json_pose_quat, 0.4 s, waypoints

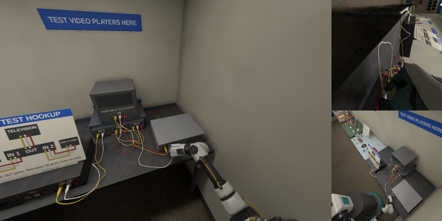R 517 -251 46, 79 2 -61, -2 100 0, 0, tips 16 37 124, 16 58 126, 7 45 63, -10 43 56, -22 42 51. Base. Head -21 32. Camera 86 -37 688, 77 -31 -56, -37 -93 1
{"arm": {"position": [0.517, -0.251, 0.046], "rotation": [0.442, -0.007, 0.897, 0.006], "gripper": 0.000, "thumb": [0.016, 0.037, 0.124], "index": [0.016, 0.058, 0.126], "middle": [0.007, 0.045, 0.063], "ring": [-0.010, 0.043, 0.056], "little": [-0.022, 0.042, 0.051]}, "base": [0.000, 0.000, 0.000], "head": [-0.374, 0.565]}

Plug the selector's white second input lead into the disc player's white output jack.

{"arm": {"position": [0.523, -0.251, 0.046], "thumb": [0.016, 0.054, 0.118], "index": [0.019, 0.041, 0.119], "ring": [-0.011, 0.043, 0.056], "little": [-0.021, 0.042, 0.050]}}
